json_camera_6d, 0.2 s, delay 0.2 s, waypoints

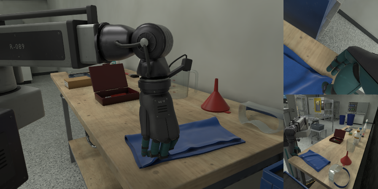R 37 112 501, -16 66 74, 30 74 -60, 25, tips 15 28 122, 21 67 123, 4 67 123, -13 67 120, -27 69 108. Camera 311, -4 -96 -27
{"arm": {"position": [0.037, 0.112, 0.501], "rotation": [0.940, -0.127, 0.317, 0.301, 0.745, -0.596], "gripper": 0.025, "thumb": [0.015, 0.028, 0.122], "index": [0.021, 0.067, 0.123], "middle": [0.004, 0.067, 0.123], "ring": [-0.013, 0.067, 0.120], "little": [-0.027, 0.069, 0.108]}}

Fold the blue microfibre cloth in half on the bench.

{"arm": {"position": [0.088, 0.099, 0.526], "rotation": [0.940, -0.124, 0.318, 0.318, 0.657, -0.684], "gripper": 0.025, "thumb": [0.015, 0.027, 0.122], "index": [0.021, 0.067, 0.123], "middle": [0.004, 0.068, 0.123], "ring": [-0.013, 0.068, 0.120], "little": [-0.027, 0.069, 0.108]}}
